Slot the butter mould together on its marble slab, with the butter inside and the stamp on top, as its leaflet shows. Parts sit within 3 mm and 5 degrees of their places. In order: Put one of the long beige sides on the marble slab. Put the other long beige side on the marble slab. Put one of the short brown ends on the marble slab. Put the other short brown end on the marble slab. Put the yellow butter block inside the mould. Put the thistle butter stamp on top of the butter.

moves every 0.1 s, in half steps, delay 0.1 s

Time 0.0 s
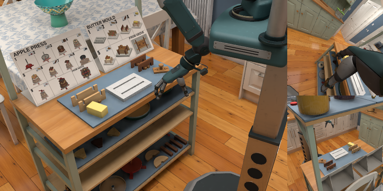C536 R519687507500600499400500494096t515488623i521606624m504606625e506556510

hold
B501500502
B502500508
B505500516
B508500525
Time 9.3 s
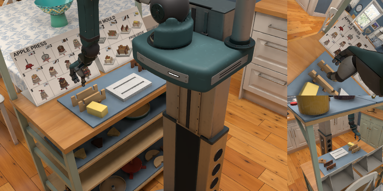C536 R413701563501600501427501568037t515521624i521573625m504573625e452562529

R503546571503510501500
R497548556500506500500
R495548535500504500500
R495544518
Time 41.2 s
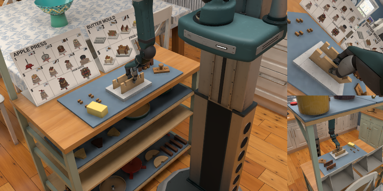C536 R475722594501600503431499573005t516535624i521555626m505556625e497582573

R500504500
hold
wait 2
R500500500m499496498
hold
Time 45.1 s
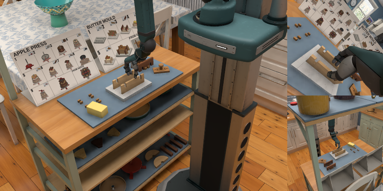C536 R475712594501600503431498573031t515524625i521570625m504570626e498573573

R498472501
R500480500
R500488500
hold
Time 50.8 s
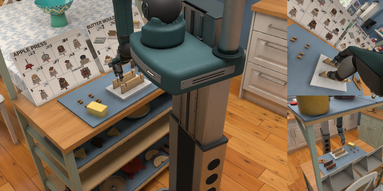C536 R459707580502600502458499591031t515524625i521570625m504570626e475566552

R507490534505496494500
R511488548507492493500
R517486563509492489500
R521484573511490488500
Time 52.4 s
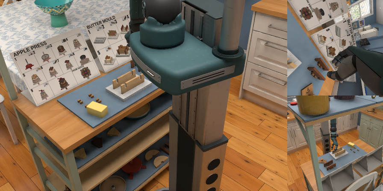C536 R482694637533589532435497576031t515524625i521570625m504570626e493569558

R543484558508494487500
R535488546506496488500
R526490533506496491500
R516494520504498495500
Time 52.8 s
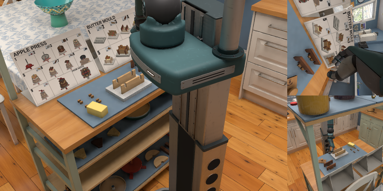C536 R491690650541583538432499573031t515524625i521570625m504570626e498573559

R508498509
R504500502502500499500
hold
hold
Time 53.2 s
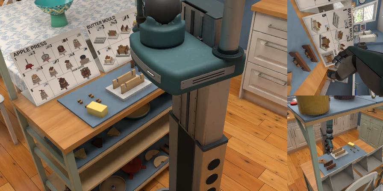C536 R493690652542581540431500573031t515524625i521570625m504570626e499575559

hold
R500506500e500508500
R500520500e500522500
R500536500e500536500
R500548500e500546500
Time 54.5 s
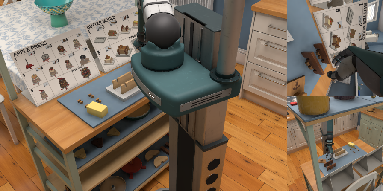C536 R493712653542581541431500572031t515524625i521570625m504570626e499597559

R500530500e501530497
R500516500e501516497
hold
R500498500
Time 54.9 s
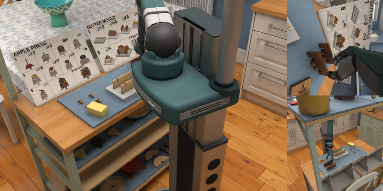C536 R493719652542581540431500572031t515524625i521570625m504570626e499604559

hold
hold
R500504500
R500508500
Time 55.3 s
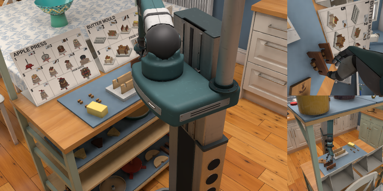C536 R493718652542581541431500572031t515524625i521570625m504570626e499603559

R501516502
R501524502
R502528499497500499500
R502526499
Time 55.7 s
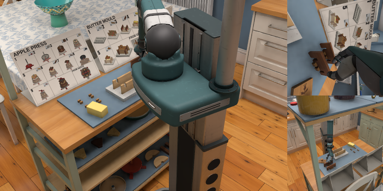C536 R494722653542581540431500573031t515524625i521570625m504570626e499607560

R502526499
R502524499
R501520497
R500514500
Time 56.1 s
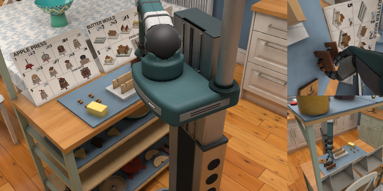C536 R494727652543581539431501573031t515524625i521570625m504570626e499612560

hold
hold
hold
Rt500506500i500496500m500494500
hold
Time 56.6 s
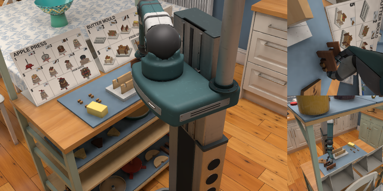C536 R494729652543581539431501573031t515524625i521570625m504570626e499614560

Rt500505500i500496500m500494500
Rt500505500i500495500m500494500
Rt500504500m500494500
Rt500505500i500495500m500494500
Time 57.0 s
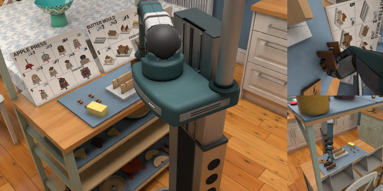C536 R494729652543581540431501573018t516530625i521565625m504562626e499614560

Rt500505500i500495500m500494499
Rt499505500i500495500m500494499
Rt499500500i500495500m500499500
Ri500495500
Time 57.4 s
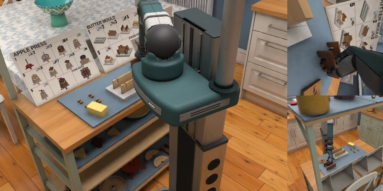C536 R494729652543581540431501573008t515535625i521559625m504556626e499614560

Rt500500499i500495500m500500499
Rt501509498i500497499m500496499
Rt501516496i499494497m500495498
Rt502520494i499491496m500494498
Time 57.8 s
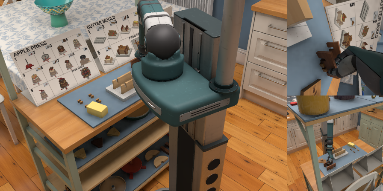C536 R494729652543581540431501573007t515534625i521556626m504556626e499614560

Rt501518494i499490496m501493497
hold
Rt501516494
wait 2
R498498501
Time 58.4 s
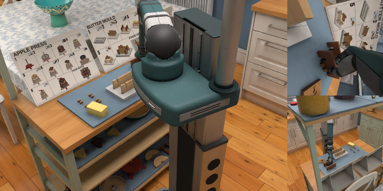C536 R494729652543581540431501573005t515536625i521556626m505556626e499614560

R497496499
R499492498
R500488500
R501486502
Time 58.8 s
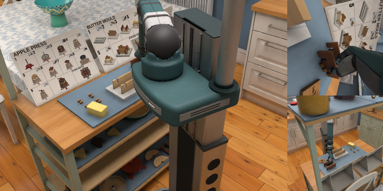C536 R494728652543581540431501572005t515536625i521556626m505556626e499613560

R501484502
R500478500
R500476500
R500472500
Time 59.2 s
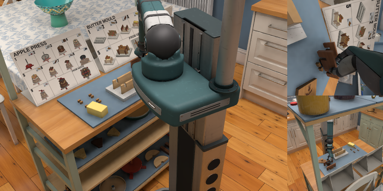C536 R494724653543581540431501572005t515536625i521556626m505556626e499610560

R498470501
R499466498
R499460498
R502458499
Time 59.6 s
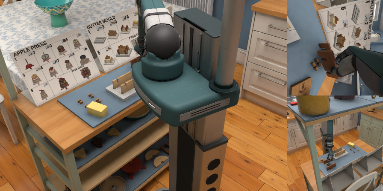C536 R493718652542581540431501572005t515536625i521556626m505556626e499604559

R500460500
R500460500m500492496
R500462500
R502468499
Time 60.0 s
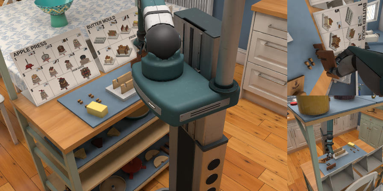C536 R493709652542581540431501572004t515536625i521556626m505556626e499596558

R502476499
R501482502
R501490502
R500494500
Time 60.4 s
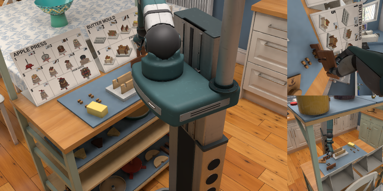C536 R493704653542581540431501572004t515536625i521556626m504556626e499591557

hold
R500498500
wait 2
B494500501
B483500502
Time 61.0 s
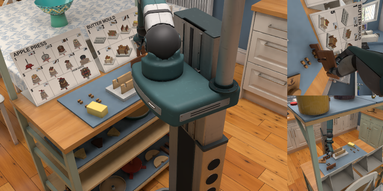C536 R493704653542581540431501572004t515536625i521556626m504556626e499590557

B470500505
B459500508
B449499510
B441499511
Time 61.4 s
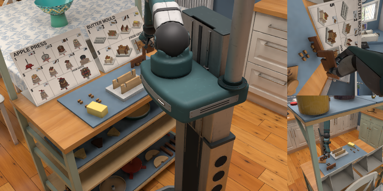C536 R503704657542581540431501572004t515536625i521556626m504556626e509590562

B437499510
B434499509
B433499509
B436499508
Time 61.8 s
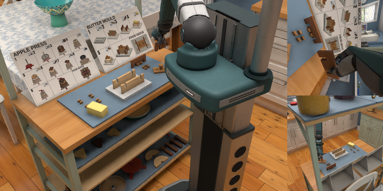C536 R522704668541581541429501570004t515536625i521556626m504556626e530590573

B440499507
B448499506
B457499504
B468499502
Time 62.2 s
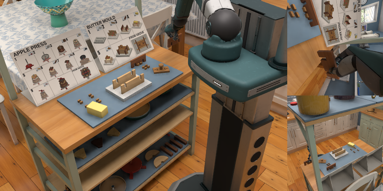C536 R541704679540582542427501569004t515536625i521556626m504556626e551590584

B480499501
B491499500
B494499502
B490499509
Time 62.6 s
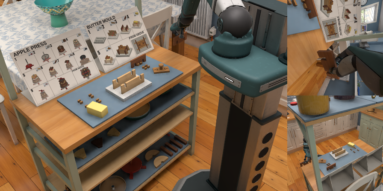C536 R548704683540582542427501568004t515536625i521556626m504556626e559590588

B481499518
B473499526
R501500502 B465499532
B459498539
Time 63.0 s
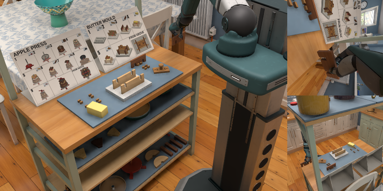C536 R545704684538581544423501564004t515536625i521556626m504556626e562590590

R497500499 B452498546
B447497551
Rt501515495m500492496 B441497556
B437496561
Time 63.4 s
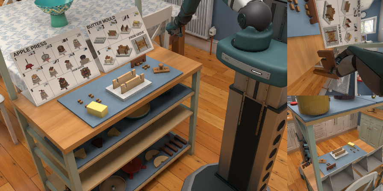C536 R539704688532581549416501554004t515536625i521556626m504556626e568590597

B433496564
B430495567
B428495570
B427495571
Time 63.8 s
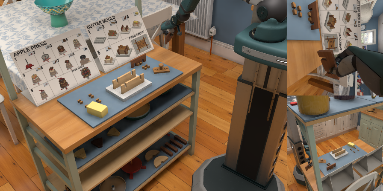C536 R530704691522581554407501536004t515536625i521556626m504555625e576590607

R499500498 B426495570
B427495571
B429495569
B430495568
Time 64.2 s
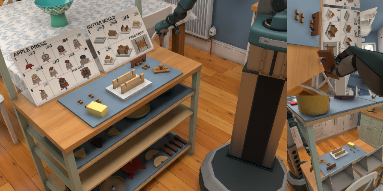C536 R520704693510582557401501516004t515536625i521556626m504555625e582590621

B433495564
B437496560
B441496555
B447497551
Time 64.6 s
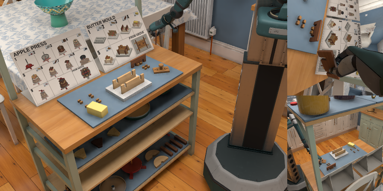C536 R510704693498582558400501496004t515536625i521556626m504555625e585590634

B453497544
R500500500 B459498537
B466498531
B474499523
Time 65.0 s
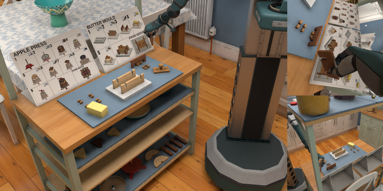C536 R502704691490582557402501482004t515536625i521556626m504555625e585590643

B481499515
R500498500 B489499507
hold
hold
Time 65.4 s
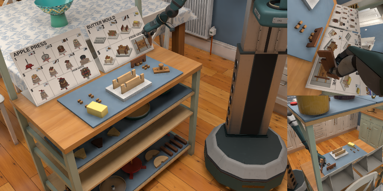C536 R500704691487581556403501477004t515536625i521556626m504555625e585590648

hold
Rt500515495i500490496m501492496
hold
hold
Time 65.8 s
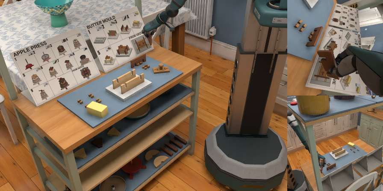C536 R500704692487581557403501477004t515536625i521556625m504555625e585591648

hold
hold
hold
hold
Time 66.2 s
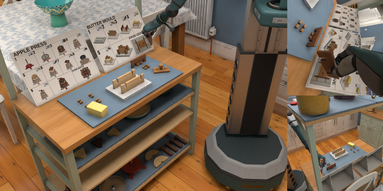C536 R500704691487581557403501477004t515536625i521556625m505555625e585590648

hold
R500498500e502500499
Re503500498
Re503502498
Re505502497
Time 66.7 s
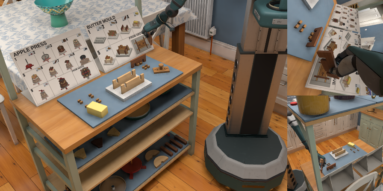C536 R499704691487581557403501477004t515536625i521556625m505555625e585591648

Re508504497
Re508506497
Re509506496
R500496500e509506496
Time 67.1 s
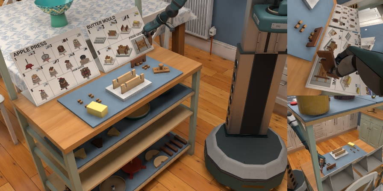C536 R499704691487581557403501477004t515536625i521556625m505555625e586592648

Re511508495
Re511510495
Re511512495
Re511512495
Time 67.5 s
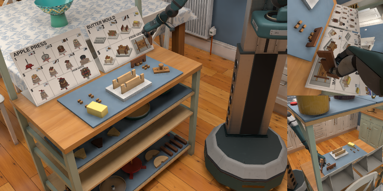C536 R500703691487581557403501477004t515536625i521556625m505555625e588594647

Re511512495
Re511512495
Re511514495
R500500500e513516494
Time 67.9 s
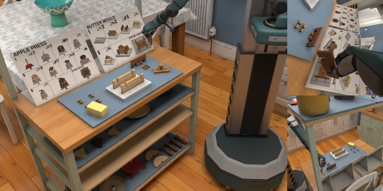C536 R500703691487581557403501477004t515536625i521556625m505555625e591596645

Re513518494
Re511514495
R501500502e509510496
Re506508498
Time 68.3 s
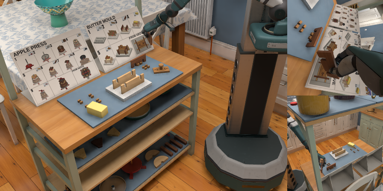C536 R499703691487581557403501477004t515536625i521556625m505555625e593599644

R500502500
hold
Rt501515495i499491496m500491495
hold
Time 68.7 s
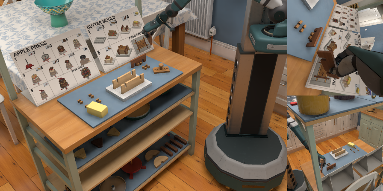C536 R500704691487581557403501477004t515536625i521556625m505555625e594600644

hold
R501500497
R498500494
R494500487500498500500
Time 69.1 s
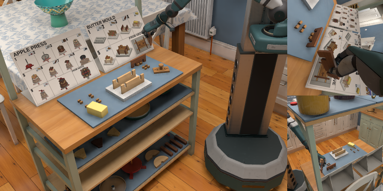C536 R500704691487582556403501477004t516536625i521556625m504555625e594600644

R491500480500496500500
R491498472500494500500
R487498468500494500500
R483500461500492500500
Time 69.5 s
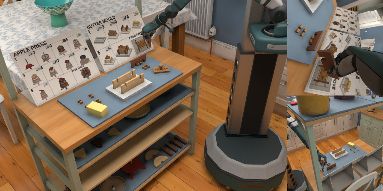C536 R498703686485581556403501474004t516536625i521556625m504555625e594600642

R481500455499492498500
R480500446499490498500
R479498442500490500500
R477498438500490500500
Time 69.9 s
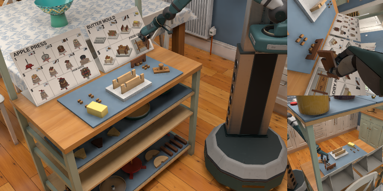C536 R493703677483582555405502468004t516536625i521556625m504555625e592600638

R475498437499490498500
R474498431499488498500
R473498429500488500500
R471498427500488500500
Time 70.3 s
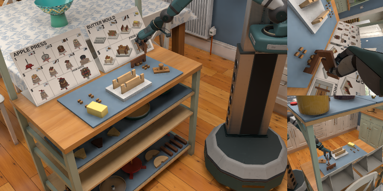C536 R488703663479582553408502460004t516536625i521556625m504555625e590601633

R471500427500488500500
R471500427500488500500t499515495m500492496
R473500429500488500500
R471500430499488498500
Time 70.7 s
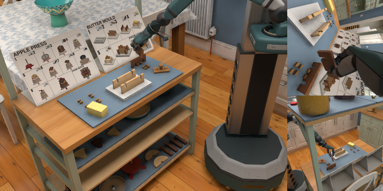C536 R482703648474582551412502452004t516536625i521556625m503555625e588602627

R468500430499488498500
R470500428500488500500
R470502426500488500500
R470500426500488500500
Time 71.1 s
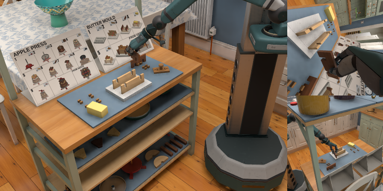C536 R475703634471582549416503445004t515536625i521556625m503555625e585605621

R472502425499488498500
R474500423500488500500
R477502426500488500500
R476500431500490500500
